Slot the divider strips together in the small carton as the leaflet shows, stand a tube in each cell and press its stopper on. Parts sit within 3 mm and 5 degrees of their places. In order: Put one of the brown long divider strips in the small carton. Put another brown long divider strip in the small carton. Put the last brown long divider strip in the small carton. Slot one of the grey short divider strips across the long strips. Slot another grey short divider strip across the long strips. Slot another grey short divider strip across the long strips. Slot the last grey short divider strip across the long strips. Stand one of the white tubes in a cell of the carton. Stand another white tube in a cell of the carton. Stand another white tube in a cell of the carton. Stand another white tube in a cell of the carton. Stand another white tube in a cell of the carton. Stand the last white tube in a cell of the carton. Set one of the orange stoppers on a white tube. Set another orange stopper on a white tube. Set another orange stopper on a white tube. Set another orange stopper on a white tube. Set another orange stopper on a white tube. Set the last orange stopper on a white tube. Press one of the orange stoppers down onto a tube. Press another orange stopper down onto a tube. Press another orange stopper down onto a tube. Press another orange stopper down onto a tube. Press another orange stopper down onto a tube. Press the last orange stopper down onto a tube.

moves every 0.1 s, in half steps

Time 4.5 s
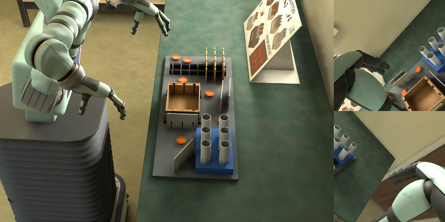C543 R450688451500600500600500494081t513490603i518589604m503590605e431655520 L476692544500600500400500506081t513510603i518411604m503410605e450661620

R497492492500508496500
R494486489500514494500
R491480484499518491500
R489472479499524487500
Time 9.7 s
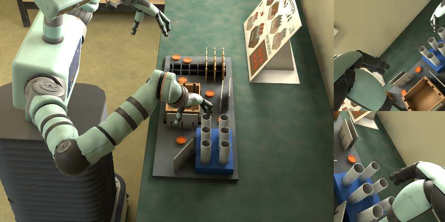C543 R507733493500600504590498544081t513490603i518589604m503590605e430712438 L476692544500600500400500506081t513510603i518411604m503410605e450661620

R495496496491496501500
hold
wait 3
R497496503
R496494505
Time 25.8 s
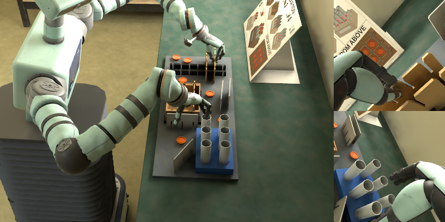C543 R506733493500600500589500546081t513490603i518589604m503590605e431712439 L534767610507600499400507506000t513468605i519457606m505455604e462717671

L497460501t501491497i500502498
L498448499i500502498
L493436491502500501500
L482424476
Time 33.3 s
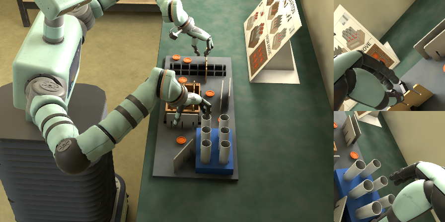C543 R506732493500600500589500546081t513490603i518589604m503590605e430712438 L521751600507600499400507503013t512473605i520448606m506448605e461704668

L531534574501506498500
L517536543501504498500
L505530515
L499516502
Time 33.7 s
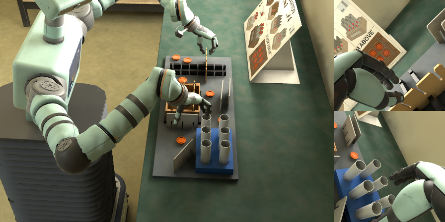C543 R506732493500600500589500546081t513490603i518589604m503590605e431712439 L526759610508600500400508506013t512473605i520448606m506448605e457709674

L498504499
hold
hold
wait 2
L496496499
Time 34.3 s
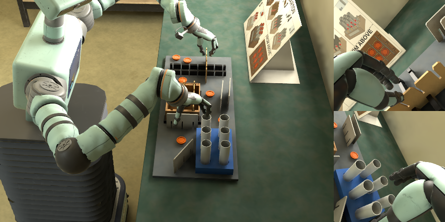C543 R506733493500600500589500546081t513490603i518589604m503590605e431712439 L526760610508600500400508506013t512473605i520448606m506448605e458710674

hold
hold
hold
L498512499
L498528499499500502500
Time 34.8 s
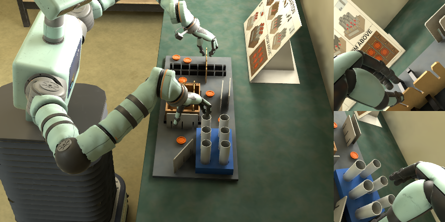C543 R506732493500600500589500546081t513490603i518589604m503590605e431712439 L526761610508600500400508506013t512473605i520448606m506448605e458710674

L497532501
L499530504
L497516501
L497502501
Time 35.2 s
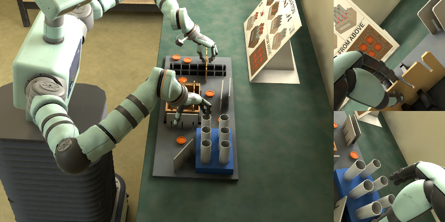C543 R506733493500600500589500546081t513490603i518589604m503590605e431712439 L526767610507600499400507506013t512473605i520448606m506448605e459713674

hold
hold
Lt500496499i500504499m500503500
Lt500493499i500506499m500505500
Lt500494500i500506500
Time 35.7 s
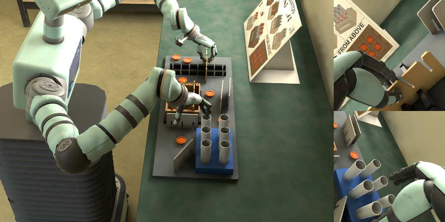C543 R506733493500600500589500546081t513490603i518589604m503590605e431712439 L526767610507600499400507506005t512469604i520452605m506452605e459713674

Lt500496500m500505500
Lt500496500i500504500m500505500
Lt501500500i500505500m500505500
Lt501496498i500502499m499501499
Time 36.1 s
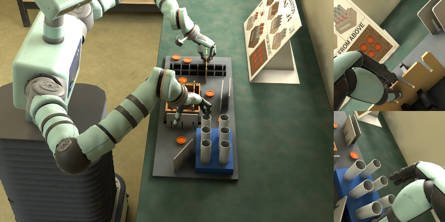C543 R506732493500600500589500546081t513490603i518589604m503590605e431712439 L526767610507600499400507506001t513469605i520455606m506456606e459713674

Lt501491497i499503498m499502498
L498496499t501490497i499503498
L497484501t501489497i499503498m500504498
L497468501i499503498
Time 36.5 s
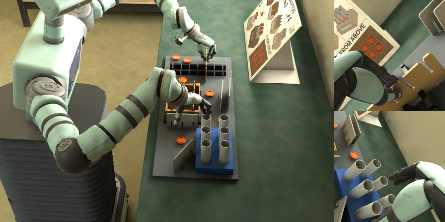C543 R506733493500600500589500546081t513490603i518589604m503590605e431712439 L526765610507600500400507506000t512468605i520457606m505456605e458713674

L497452501i499503498m500503499
L494442498
L486430482
L476424463502500501500
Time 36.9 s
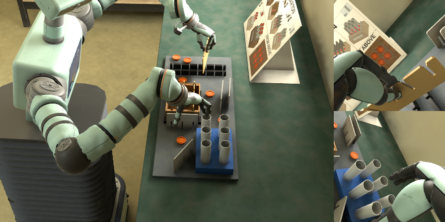C543 R506732493500600500589500546081t513490603i518589604m503590605e431712439 L524752607507600500400507506000t512468605i519458606m506455605e458707674

L463436440504498500500
L453454423504498500500
L447470415504500500500
L444482413504500500500
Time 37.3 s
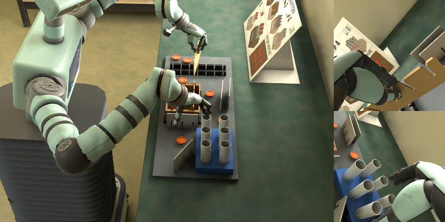C543 R506733493500600500589500546081t513490603i518589604m503590605e431712439 L514743590507600503400507506000t512468605i519458606m506455605e463700664

L444490413504500501500
L444492413504500501500
L442496413504500500500
L444500413
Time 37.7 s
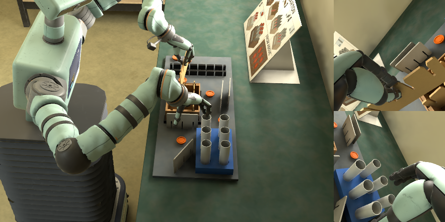C543 R506733493500600500589500546081t513490603i518589604m503590605e431712439 L501743571507600506400507505000t512468605i519458606m506455605e469692646

L447508417502500501500
L450516425502500501500
L468524455
L487526484
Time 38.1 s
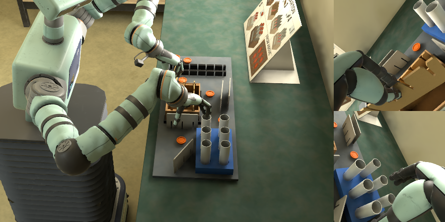C543 R506733492500600500589500546081t513490603i518589604m503590605e431712439 L493746558507599508400507505000t512468605i519458606m506455605e471688629

L496516500
hold
hold
hold
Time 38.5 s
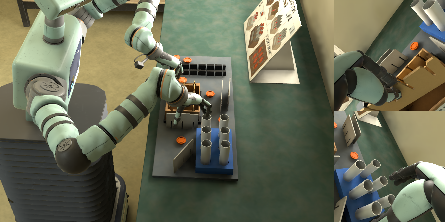C543 R506733493500600500589500546081t513490603i518589604m503590605e431712439 L493749557507599508400507505000t512468605i519458606m506455605e472689628

L497496501502492501500i500501499m499504498
L499496502501484503500
L499498502501482503500
L497498501501482503500
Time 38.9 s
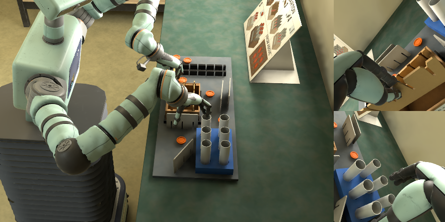C543 R506733492500600500589500546081t513490603i518589604m503590605e431712439 L493749557504599509400505494000t512468605i520458606m505455605e471687625

L497500501502488501500
L499506504
L497510503
L497510501
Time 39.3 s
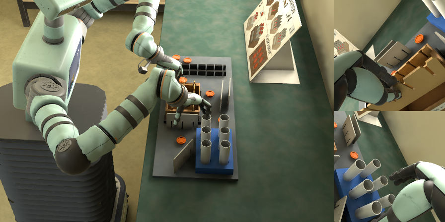C543 R506733493500600500589500546081t513490603i518589604m503590605e431712439 L493751557504599510401505491000t512468605i520458606m505455605e471686623

L499510502
L497510501
L497506497
L498502495498500499500
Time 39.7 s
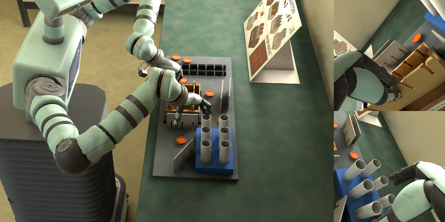C543 R506733493500600500589500546081t513490603i518589604m503590605e431712439 L493753556504599510401505491000t512468605i520458606m505455605e472687621

L498504499494500500500
L497506507491500501500
L497508512489500502500
L500508511489500502500
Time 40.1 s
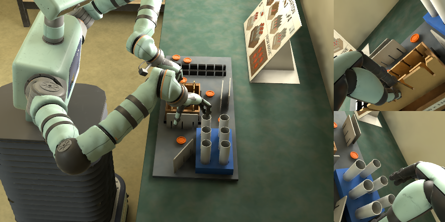C543 R506733493500600500589500546081t513490603i518589604m503590605e431712439 L493755557503600503400503491000t512468605i520458606m505455605e473690625

L499504508
L497500503498500499500
hold
hold
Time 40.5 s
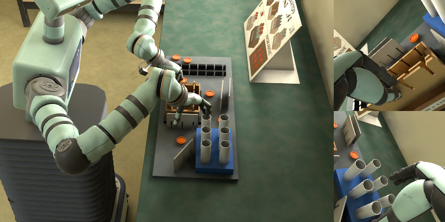C543 R506733492500600500589500546081t513490603i518589604m503590605e431712439 L493756558503600502400503491000t512468605i520457606m505455605e473691626

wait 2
L499498504
L500498504
hold
L497496503
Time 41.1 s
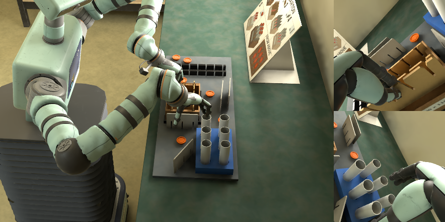C543 R506733493500600500589500546081t513490603i518589604m503590605e431712439 L493756558503600502400503491000t512467605i520457606m505455605e473691627

L497496503
hold
L497504501
L497514501
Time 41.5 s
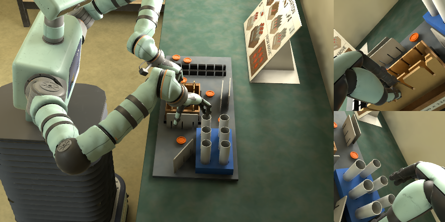C543 R506733493500600500589500546081t513490603i518589604m503590605e431712439 L493757558503600502401503491000t512467605i520457606m505455605e473691627

L497524503499500497500
L497532503t503489497i499502499m500504498
L497532503498502499500
L497528503498502499500
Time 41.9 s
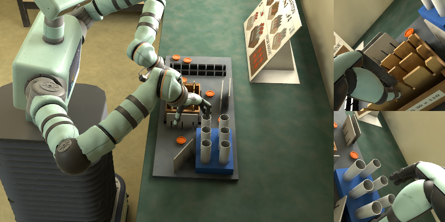C543 R506733493500600500589500546081t513490603i518589604m503590605e431712439 L493764558504600501400504491000t512467605i519457606m505455605e475695626

L497518503
hold
L497498501
hold
hold
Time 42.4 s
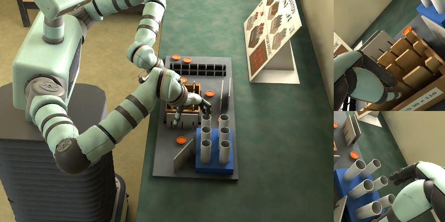C543 R506733493500600500589500546081t513490603i518589604m503590605e431712439 L493766558505600500400505491000t512467605i519457606m505455605e476697625

R497500497500488500500 Lt502495498i500501500m500502499
R494502489500476500500 L499496502t500501500i500499500m500501500
R493504484500470500500 Lm500499500
R493506484500466500500 L497494501t500501500i500498501m500498500
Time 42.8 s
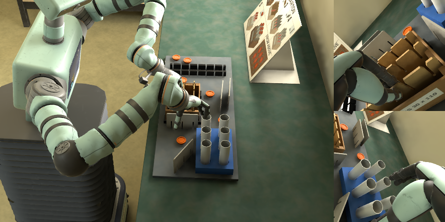C543 R505734490500600500581500559081t513490603i518589604m503590605e429714438 L493766558504600500400504491001t512469605i519457606m505454606e476697625

R491506484500464500500 L497480503t500501500i500497501m500497500
R491506484500464500500 L499464504t500502500i499496501m500497500
R491506484500464500500 L499454502498512499500t501507500i499489501m500492500
R493506484500466500500 L498452499501524498500t501506499i500493499m500494500
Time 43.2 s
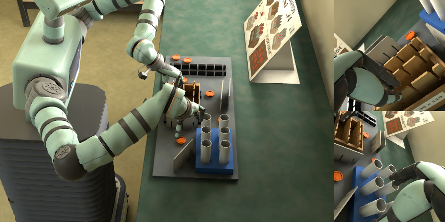C543 R504736486500600501561499579081t513490603i518589604m503590605e429717437 L493760558505600500400505495008t512472605i518453607m505450605e474694628

R495506485498466499500 L501458496501530498500t501504499m500496500
R494506487498464499500 L504464489500534500500t500501499i502496498
R494506487499464502500 L507472488500536500500i501497499
R494506487499466502500 L507482488498536499500
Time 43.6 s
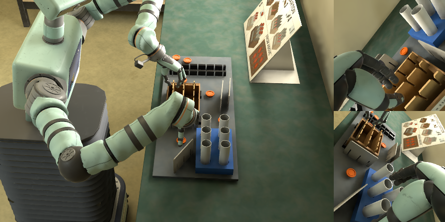C543 R503738483500600500541500591081t513490603i518589604m503590605e432719438 L494753556505600500402505517016t512475604i519447606m505446606e474695635

R494508489500466500500 L506488485498536499500
R493510491500466500500 L507490481498536499500
R494516489498470499500 L508492480498538499500
R495518491498474499500 L509494478500536500500
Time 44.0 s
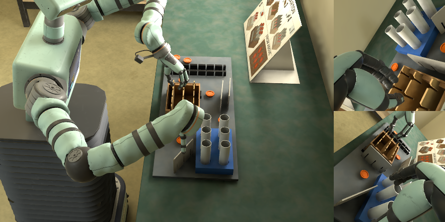C543 R502741479501600501513499599081t513490603i518589604m503590605e435722440 L496750551505600497412506547017t512475604i520446605m505446606e475702638

R497510497499484502500 L509496476500536500500
R497502501 L509498476498536499500
L511498478498536499500
L511498478498536499500
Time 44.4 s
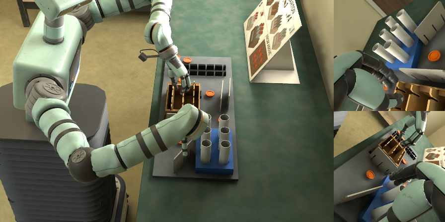C543 R502743479500600500506500600081t513490603i518589604m503590605e437722440 L499750545504600496429505570017t512475604i520446605m505446606e477708638

L509498476498536499500
L510498474498536499500
L509496476499536497500
L511498478499536497500
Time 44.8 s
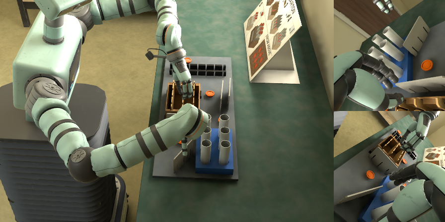C543 R502743479500600500506500600081t513490603i518589604m503590605e437722440 L501750539503600495451506587017t512475604i520446605m505446606e479714635

L510500480498538499500
L507502481498536499500
L507504483498536499500
L506508485500536500500
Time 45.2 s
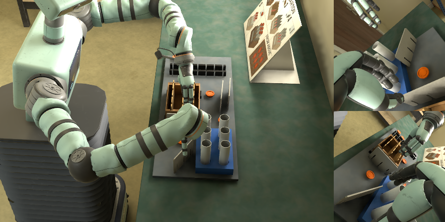C543 R502743479500600500506500600081t513490603i518589604m503590605e437722440 L504751534501600493477507597017t512475604i520446605m505446606e480720630

L505518487500536500500
L504528489498534499500
L503530493499526497500
L501528498501518498500
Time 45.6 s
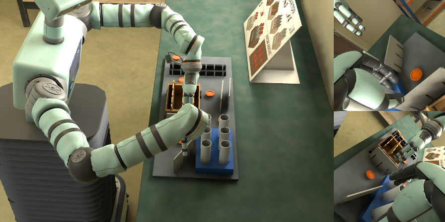C543 R502743479500600500506500600081t513490603i518589604m503590605e437722440 L505757531500600493502507600017t512475604i520446605m505446606e481727624

L497514501
L497502503498502499500
hold
L497496503500500500500
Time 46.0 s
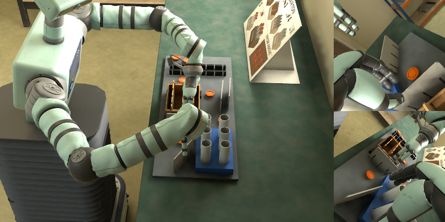C543 R502743479500600500506500600081t513490603i518589604m503590605e436722440 L505760531500600492506508600017t512475604i520446605m505446606e481729624

L497498501
L499512502
L499524502
L497530501
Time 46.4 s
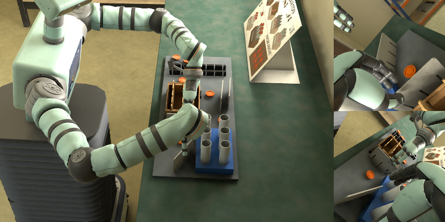C543 R502743479500600500506500600081t513490603i518589604m503590605e437722440 L505764531500600493506507600017t512475604i520446605m505446606e480731624

L497528503
L497516503
hold
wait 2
Lt500496500i500505500m500506500
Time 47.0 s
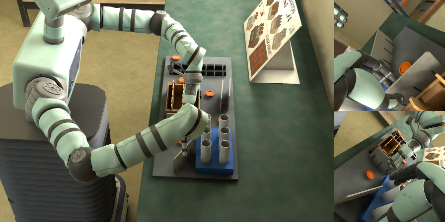C543 R502743479500600500506500600081t513490603i518589604m503590605e436722440 L505767531500600493506507600017t512475604i520446605m505446606e480734624

hold
Li500505500m500506500
Lt500496501i500505500m500506500
Li500505500m500506500
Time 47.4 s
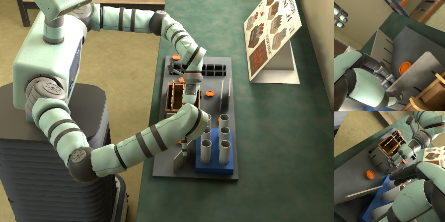C543 R502743479500600500506500600081t513490603i518589604m503590605e437722440 L505767531500600493506507600006t512471604i520452606m505453606e480734624

Lt500496500i500506500m500505499
Lt500493499
Lt501495499i500502499
Lt501492497i499503498m500504498
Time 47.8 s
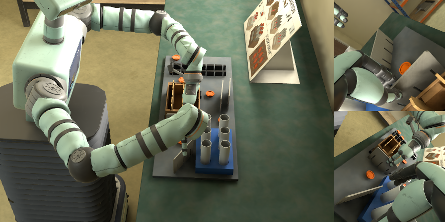C543 R502743479500600500506500600081t513490603i518589604m503590605e437722440 L505767531500600493506507600000t512469605i520456606m505456606e480734624

Lt501491497i499503498
L499488502t501490496i499505498m499506497
L499472502t501491497
L497446503
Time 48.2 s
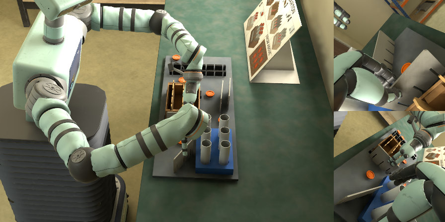C543 R502743479500600500506500600081t513490603i518589604m503590605e437722440 L506765531500600493506507600000t513468605i520456605m505457605e480732624

L497416503
L497406518502500501500
L498416549
L500436577
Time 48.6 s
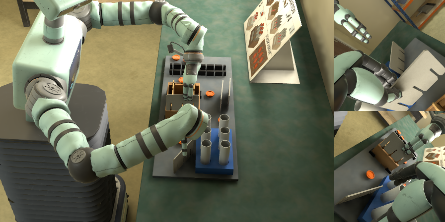C543 R502743478500600500506500600081t513490603i518589604m503590605e437722440 L505747536500600494506506600000t513468605i520456605m505457605e481722627

L503458598
L504478605
L503496602
L501512575
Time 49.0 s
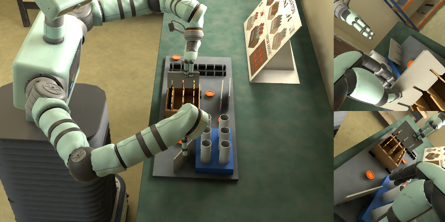C543 R502743479500600500506500600081t513490603i518589604m503590605e437722440 L507741557500600493505507600000t513468605i520456605m505457605e477721645

L501526537
L499526513
L499512504
L497502501
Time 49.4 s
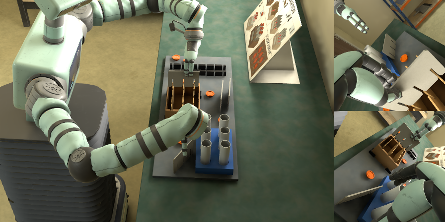C543 R502743479500600500506500600081t513490603i518589604m503590605e436722440 L507746562499600493506507600000t513468605i520456605m505457605e476724649

hold
hold
hold
L497498501499508497500
L498500499498514493500
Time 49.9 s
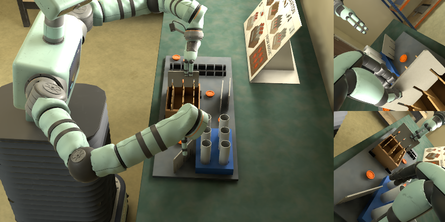C543 R502743479500600500506500600081t513490603i518589604m503590605e436722440 L507746562500600493508507599000t513468605i520456605m505457605e476724648

L496504500499508491500
L493508502498502489500
L492510503498500489500
L492510503499500491500
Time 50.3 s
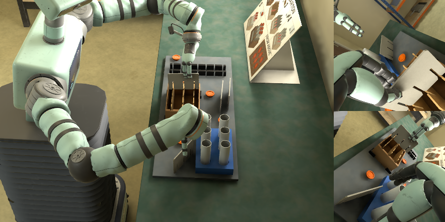C543 R502743479500600500506500600081t513490603i518589604m503590605e436722440 L506748562508599492512507599000t513468605i520456605m505457605e476726650

L493510502499500491500
L493510502499500491500
L497512503
L497514501
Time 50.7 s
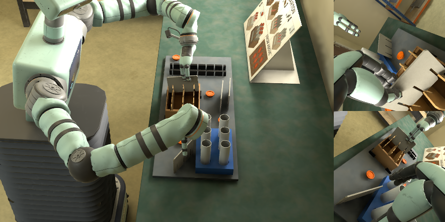C543 R502743479500600500506500600081t513490603i518589604m503590605e436722440 L506751562513599492513506599000t513468605i520456605m505457605e475729651

L493510502
L490504503
L497502503500500506500
L504506501501500513500
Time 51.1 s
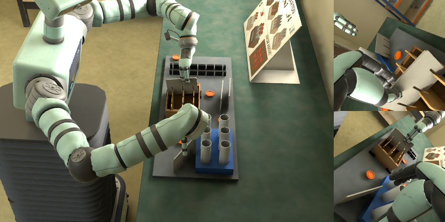C543 R502743479500600500506500600081t513490603i518589604m503590605e436722440 L505754562511599492513507599000t513468605i520456605m505457605e475730651

L508510501500500515500
L508512501501500513500
L504508501
hold
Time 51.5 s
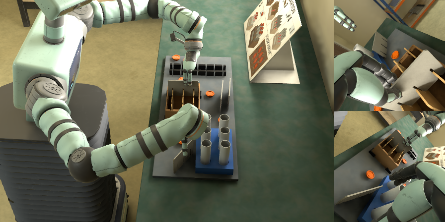C543 R502743479500600500506500600081t513490603i518589604m503590605e437722440 L506756562502600493512507599000t513468605i520456605m505457605e476731649

hold
hold
L499508502
L499520502
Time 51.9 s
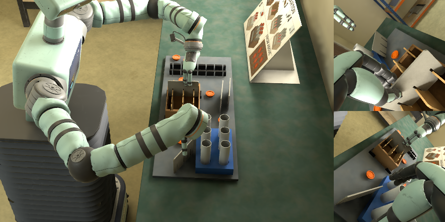C543 R502743479500600500506500600081t513490603i518589604m503590605e436722440 L506757562502600493512507599000t513468605i520456605m505457605e476731649

L499528502499500502500
L499532502
L499530502
L499524504
